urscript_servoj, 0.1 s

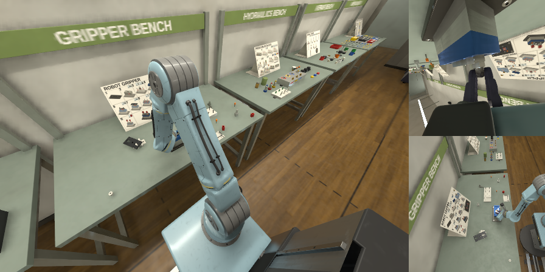R joints 4 31 11 135 -143 62 -33, 543 -71 109, 66 -53 -53, 63 78 1, 12. Torso joints 456. Base. Camera 2 135 664, 54 -42 -73, -62 -78 0
servoj([0.0690, 0.5491, 0.1910, 2.3573, -2.5035, 1.0817, -0.5827])
rq_move(211)
set_torso([0.456])
set_base([0.000, 0.000, 0.0000])

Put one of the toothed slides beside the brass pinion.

servoj([0.0666, 0.5590, 0.1901, 2.3585, -2.5099, 1.0901, -0.5766])
rq_move(255)
